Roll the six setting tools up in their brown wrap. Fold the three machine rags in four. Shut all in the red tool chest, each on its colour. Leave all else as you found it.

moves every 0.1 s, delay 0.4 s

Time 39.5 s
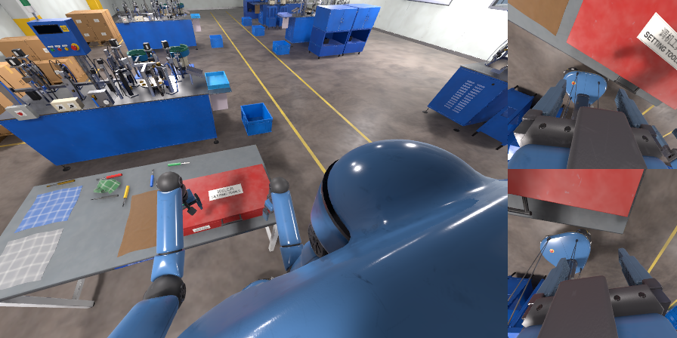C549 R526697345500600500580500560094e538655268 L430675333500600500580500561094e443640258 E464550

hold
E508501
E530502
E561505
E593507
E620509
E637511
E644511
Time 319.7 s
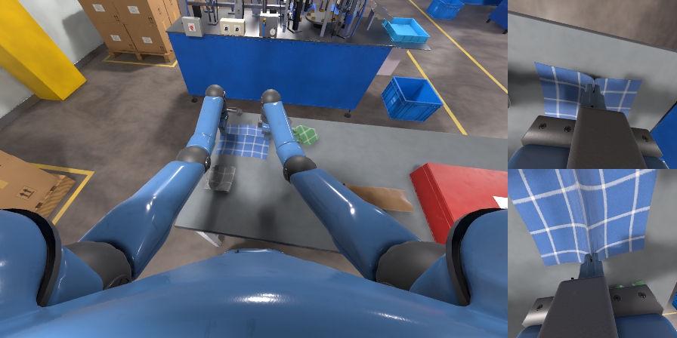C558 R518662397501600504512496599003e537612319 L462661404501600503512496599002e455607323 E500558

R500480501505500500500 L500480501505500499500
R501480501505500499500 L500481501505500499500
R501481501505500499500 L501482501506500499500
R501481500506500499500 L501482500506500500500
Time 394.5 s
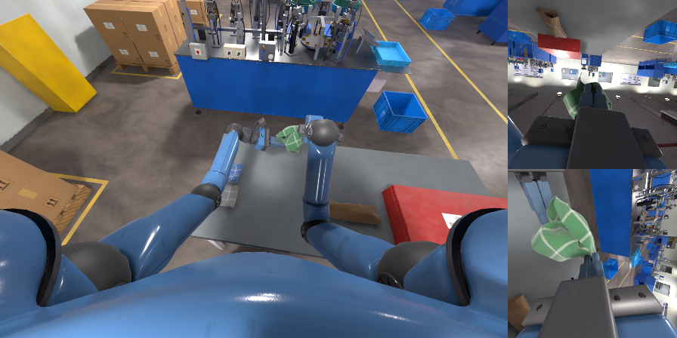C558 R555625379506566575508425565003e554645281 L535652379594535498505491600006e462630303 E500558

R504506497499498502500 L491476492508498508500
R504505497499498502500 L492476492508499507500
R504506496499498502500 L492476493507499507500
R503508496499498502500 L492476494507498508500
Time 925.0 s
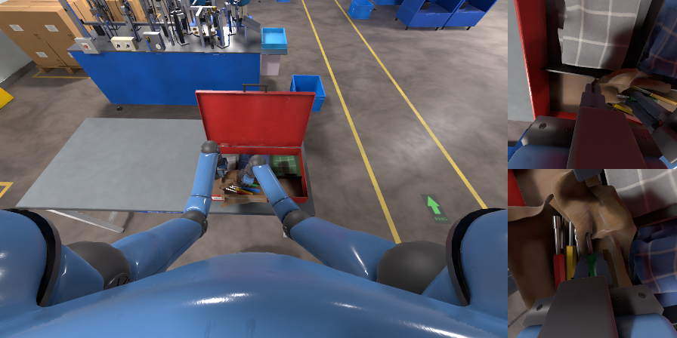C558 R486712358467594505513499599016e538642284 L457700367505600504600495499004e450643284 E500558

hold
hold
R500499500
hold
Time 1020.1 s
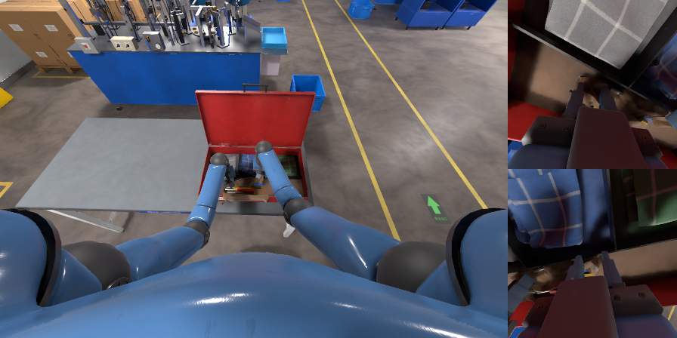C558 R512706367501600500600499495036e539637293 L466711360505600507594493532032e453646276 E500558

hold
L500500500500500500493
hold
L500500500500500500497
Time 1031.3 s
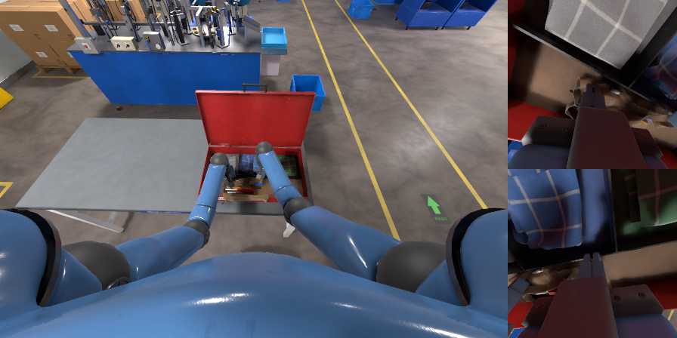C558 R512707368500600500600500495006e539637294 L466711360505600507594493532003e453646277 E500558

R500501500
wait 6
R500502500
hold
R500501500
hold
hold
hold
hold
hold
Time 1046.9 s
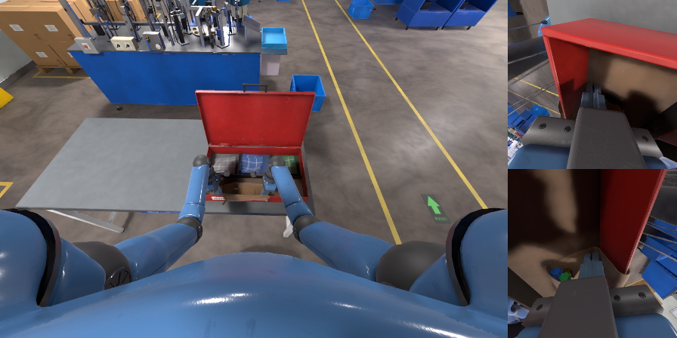C558 R513714338476591468511469405003e547644281 L456714339525591468508531595002e446645279 E500558

R501501501 L499500502
R500501502500500500507 L500499502500500501503
R500503502 L500500502
R501501502500500500508
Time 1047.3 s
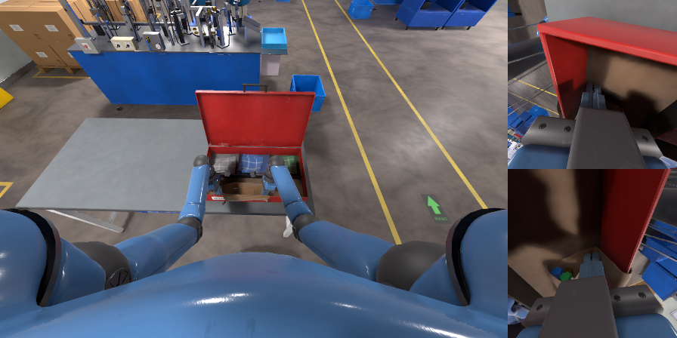C558 R513714339477592467512469406003e546644282 L456714339525592469508530595002e446645279 E500558

L500500501
R500503500
hold
L500500501500500500505
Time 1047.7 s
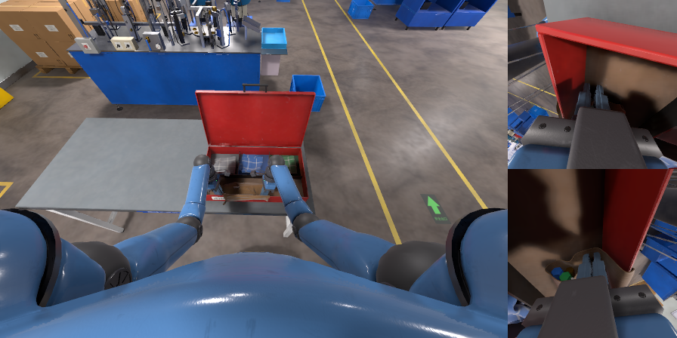C558 R513713340477592468512470405011e546644283 L456714340524592469508530595012e446645280 E500558

hold
hold
hold
L501500500500500500505
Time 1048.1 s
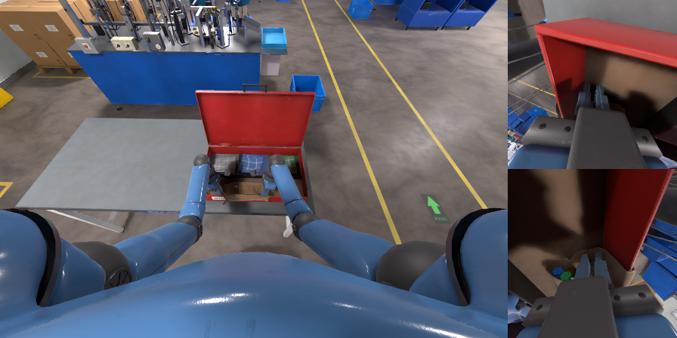C558 R513713340477592468512470405013e546643283 L456714340524592469508530595012e446645280 E500558

L501500500500500500497
hold
L500500501
hold
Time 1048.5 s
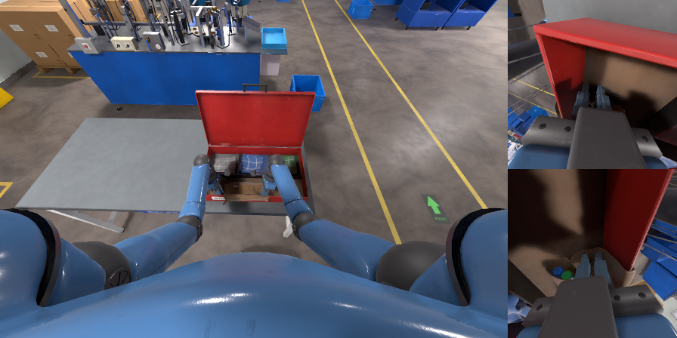C558 R513713340477592468511470405013e546643283 L456714340524592469508530595017e446645280 E500558

hold
hold
R505502500 L494499500
R511501500500500500505 L489498500500500500504
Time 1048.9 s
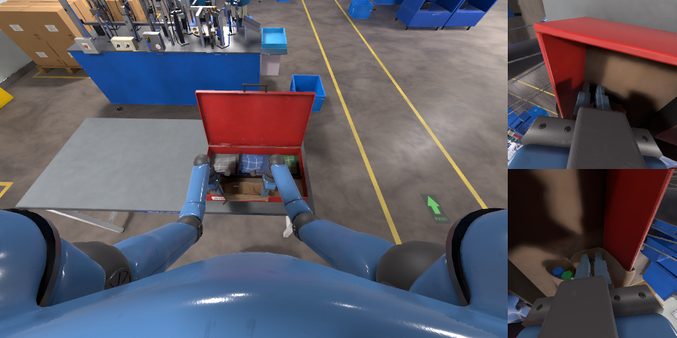C558 R513713340477592468511470405013e546643283 L456714340524592469508530595014e446645280 E500558

R514500501500499500500 L487497501500501499500
R515497502501498500503 L487495501501502499500
R514492503504497500500 L490489502504504500500
R511486503506495500504 L493485503506505501500
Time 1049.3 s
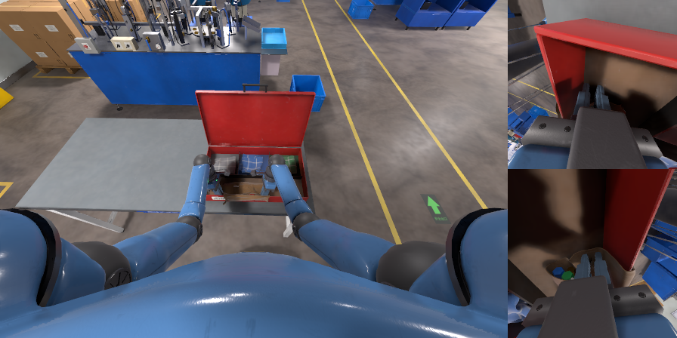C558 R514713340477592468512470405013e547644283 L455713340524592469508530595014e446645280 E500558

R508482502506494500500 L496482503506506501500
R505480502506493500500 L497482502506507500500
R503482501507491500500 L498484501507509500500
R501485500508488499504 L499486500508512500505
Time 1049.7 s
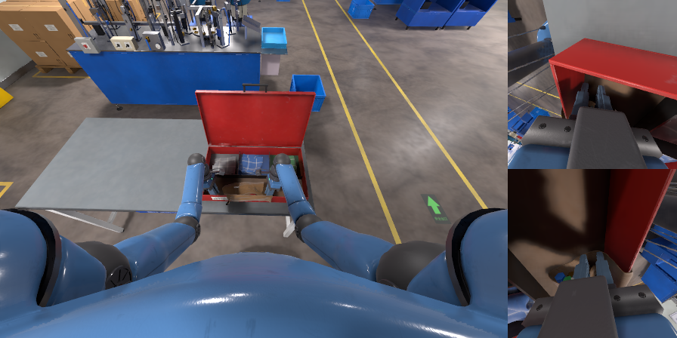C558 R520712341477593470514472405018e549644281 L450711340524593471511527596018e445645279 E500558

R500487500508487499500 L501487499508513499500
R500487499508487500505 L501487499508513499503
R501487498508486500500 L501488498508513499500
R502489497508486500500 L501488498508513499500
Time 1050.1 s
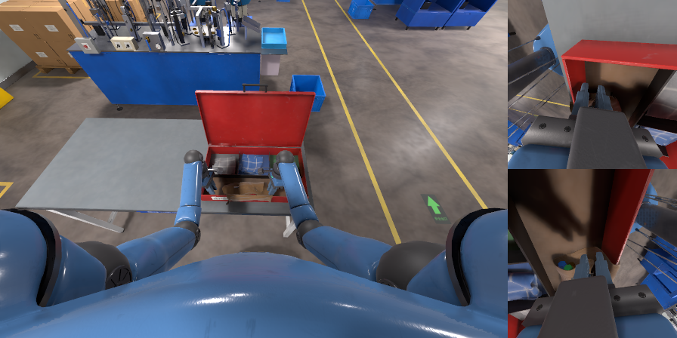C558 R523703342480595477525483405016e550646277 L448703342520596479522517596018e445647275 E500558

R500490497508487500500 L502490497508513499500
R500491497508487500500 L502491497509513499503
R500492497509487499500 L501493497508513500500
R500494496509488498504 L501493497507514501504
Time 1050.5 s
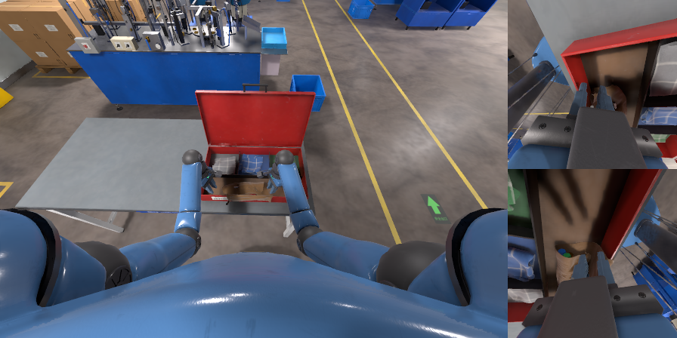C558 R523698341485598486545494411021e550648272 L448697342518598487541504591023e446648270 E500558

R500495496509488497500 L502494496506514502500
R500495496509488497505 L502494495506514502500
R499494495509488497500 L503495495506514502500
R498495494510488496500 L503495495505514502503
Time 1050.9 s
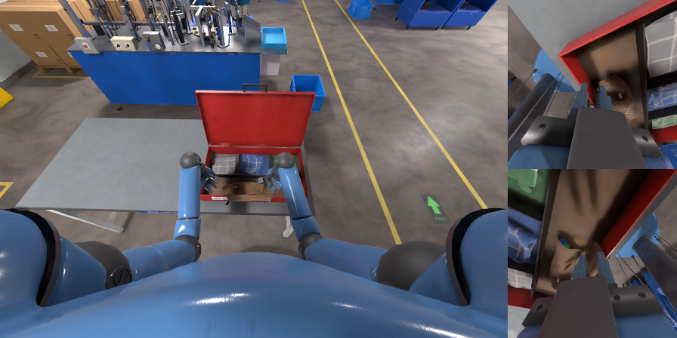C558 R523694340487599496562505422021e551650266 L449693340517598496559493581021e446650264 E500558

R498496493510488496500 L503496493505515502500
R497496493509488497503 L503496492506515503500
R497496492509488497500 L503496492506514503500
R498497491509489497500 L504497493505514502500
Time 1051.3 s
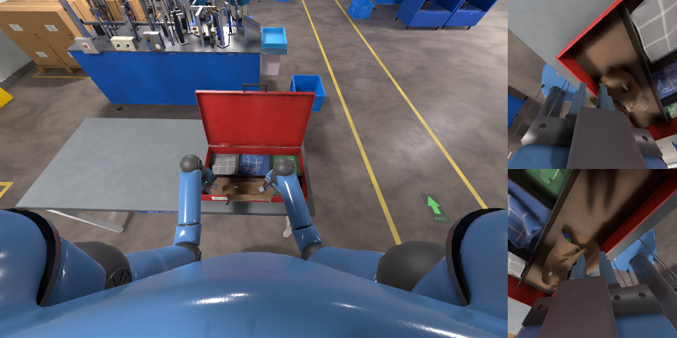C558 R523691338491599508576512436026e552651259 L450690339514599503575488565025e447651259 E500558

R498498491509490497500 L504498492505513502500
R497498492508490497500 L504499493505511502503
R498499494506492498500 L503500494503509501500
R498500495504495499504 L502499496502506501500
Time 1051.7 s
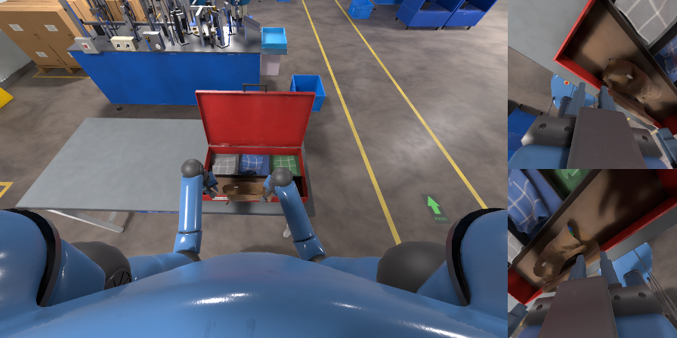C558 R522689335493597522587516454029e554652250 L452689336511599508588486545028e448652253 E500558

L501500498501503500500
L500500500
R500500501500500500500 L499500501500500500500
R500500500500500500497
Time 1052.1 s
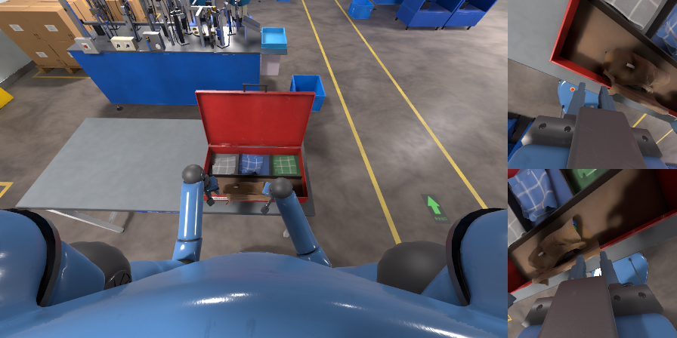C558 R521689332493594532593517469029e557652242 L453688333510599513595487527031e448652248 E500558

hold
hold
hold
hold
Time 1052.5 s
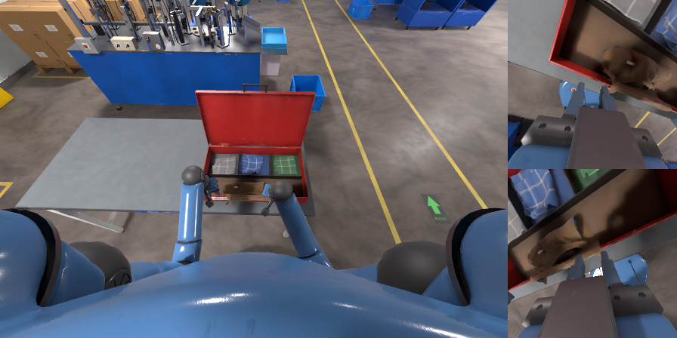C558 R521689331493594534594517471033e558652241 L453688332510599514596487524031e448652247 E500558

R499500500500496499500
R498499501499491498500
R496499501498487497500
R495499501498485496505
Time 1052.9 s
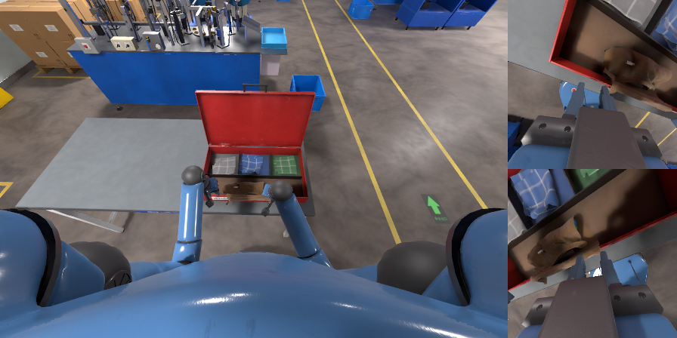C558 R521689331493594534594517471030e558652241 L453688332510599514596487525031e448652247 E500558

R495499501498484496500
R495499501498484496503
R495499501498485496500
R494499501498484496500
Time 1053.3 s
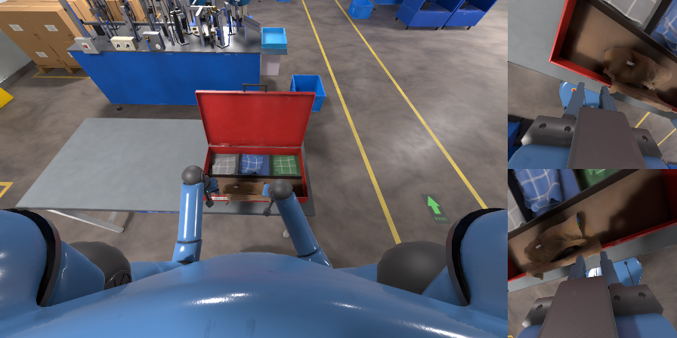C558 R520689331492595531597514482030e557652242 L453688332510599514596487525031e448652247 E500558

R494500500497484496500
R494499501497485496500
R494499501498484496500
R494500501498484497500
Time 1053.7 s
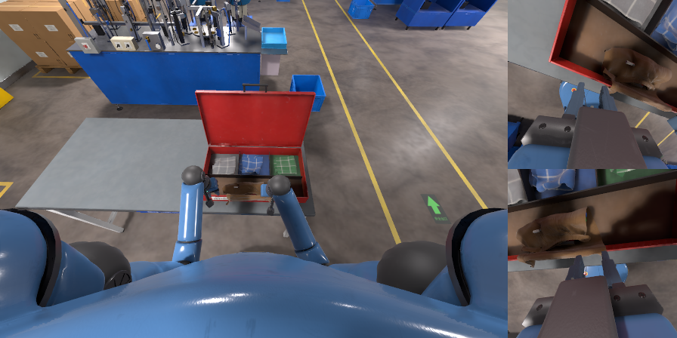C558 R518688332491596527600508506033e556652246 L453688332510599514596487525031e448652247 E500558

R495500501498485497505
R495500500498484496503
R494499501498484496500
R493499502498485496500
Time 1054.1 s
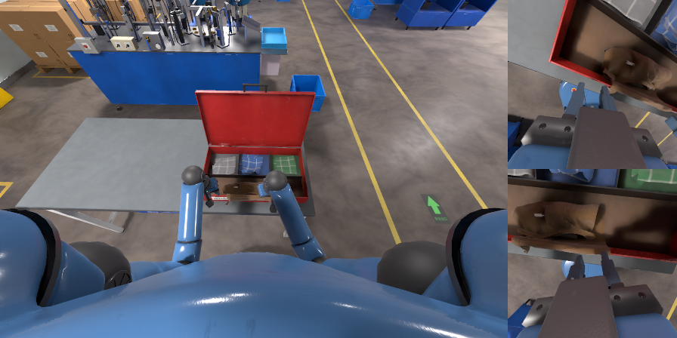C558 R515688332491597521595502531033e554652250 L453688332510599514596487525031e448652247 E500558

R493500501498484497500
R493501501499484499500
R493501502499484499500
R492501502499484499503
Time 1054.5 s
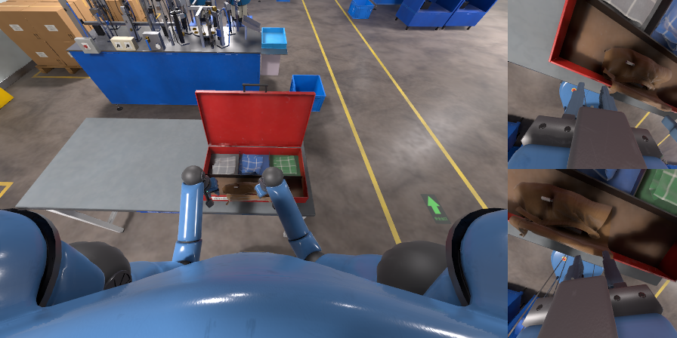C558 R513688333492598516585498553038e551652255 L453688332510599514596487525031e448652247 E500558

R492501502499484499500
R492502501499484499504
R492503501499483499500
R492503501499483499505
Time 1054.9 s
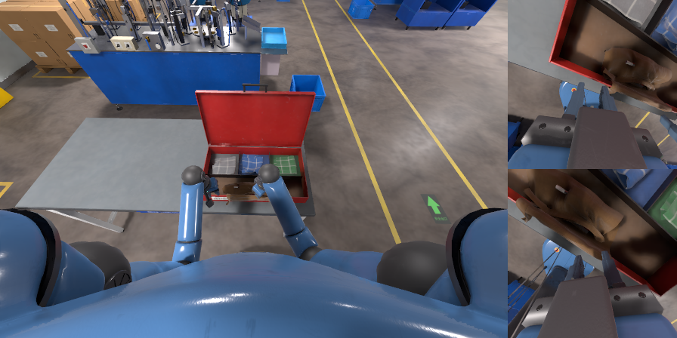C558 R510688333492599511569497572036e549651258 L453688332510599514596487525031e448652247 E500558

R492503500499484499500
R491502500499484499500
R491503501499484498500
R492504501499484499500
